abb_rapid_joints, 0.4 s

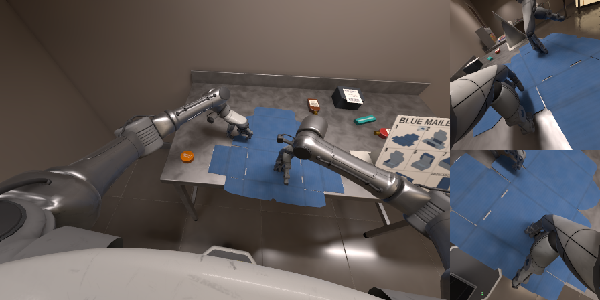R joints 37 43 -54 116 58 -92 68, 484 -151 54, -61 8 -79, 79 5 -61, 104, tips 9 -10 133, 25 112 135, 6 111 135, -11 112 132. L joints 53 22 -48 61 95 -67 -59, 665 30 20, -14 -14 -98, -2 99 -14, 36, tips 13 -14 125, 17 -84 125, 6 -47 80, -11 -43 71. Torso joints 790. Base. Camera 124 13 679, 57 10 -81, 17 -99 0
T_ROB_R: MoveAbsJ [36.6,43.4,-53.8,116.1,57.5,-91.5,67.9], vmax, fine, tool0;
T_ROB_R: g_MoveTo 103.7;
T_ROB_R: Set_thumb [8.7,-10.1,133.0];
T_ROB_R: Set_index [24.9,112.2,134.9];
T_ROB_R: Set_middle [6.4,110.6,135.4];
T_ROB_R: Set_ring [-11.4,111.9,131.9];
T_ROB_L: MoveAbsJ [52.6,22.1,-48.0,60.8,94.7,-66.9,-58.6], vmax, fine, tool0;
T_ROB_L: g_MoveTo 35.6;
T_ROB_L: Set_thumb [13.4,-13.5,124.6];
T_ROB_L: Set_index [16.7,-83.9,125.1];
T_ROB_L: Set_middle [6.3,-46.8,80.5];
T_ROB_L: Set_ring [-11.2,-43.3,71.1];
Set_torso [790.4];
Set_base [0.0,0.0,0.0];

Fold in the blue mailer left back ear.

T_ROB_R: MoveAbsJ [36.3,43.0,-53.6,113.9,60.0,-91.0,66.2], vmax, fine, tool0;
T_ROB_R: Set_thumb [8.8,-9.9,133.1];
T_ROB_R: Set_middle [6.4,132.2,131.4];
T_ROB_R: Set_ring [-11.4,128.0,125.9];
T_ROB_L: MoveAbsJ [53.8,22.9,-47.8,64.9,94.2,-67.6,-53.9], vmax, fine, tool0;
T_ROB_L: g_MoveTo 20.1;
T_ROB_L: Set_thumb [15.4,-22.8,123.0];
T_ROB_L: Set_index [16.5,-83.4,125.4];
T_ROB_L: Set_middle [6.3,-46.8,80.6];
T_ROB_L: Set_ring [-11.2,-43.3,71.2];
Set_torso [789.2];
Set_base [0.1,-0.1,0.0];
